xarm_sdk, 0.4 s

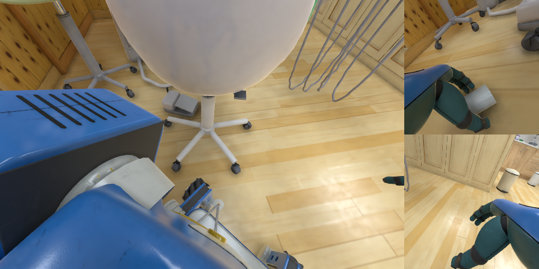R 499 -212 444, 30 27 -91, 67 -74 0, 80, tips 15 -1 124, 21 94 125, 4 95 125. L 235 572 28, 24 0 -97, -5 -100 -1, 66, tips 15 -6 125, 21 -87 126, 4 -88 125. Base. Head 41 54. Camera 105 48 786, 44 38 -81, 66 -75 0
right.set_servo_cartesian([498.8, -212.2, 444.0, 179.8, -24.0, 42.2])
right.set_gripper_position(710)
right.move_thumb(14.9, -0.7, 124.0)
right.move_index(21.1, 94.4, 125.4)
right.move_middle(3.9, 94.5, 125.4)
left.set_servo_cartesian([235.4, 571.5, 27.7, -179.6, -13.9, -2.7])
left.set_gripper_position(588)
left.move_thumb(15.0, -6.1, 124.6)
left.move_index(21.2, -87.4, 125.8)
left.move_middle(3.8, -87.5, 125.4)
base.move(0.0, 0.0, 0.0)
head.move(41.2, 54.4)

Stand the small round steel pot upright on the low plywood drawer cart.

right.set_servo_cartesian([498.8, -212.1, 444.0, 179.8, -24.0, 42.2])
right.set_gripper_position(707)
right.move_thumb(15.0, -0.7, 123.9)
right.move_index(21.1, 94.6, 125.4)
right.move_middle(4.0, 94.3, 124.8)
left.set_servo_cartesian([240.6, 571.0, 24.1, -179.8, 4.9, -2.8])
left.set_gripper_position(590)
left.move_thumb(15.0, -5.2, 124.8)
left.move_index(21.1, -88.1, 125.3)
left.move_middle(3.8, -88.0, 125.0)
base.move(0.1, 0.0, 0.0)
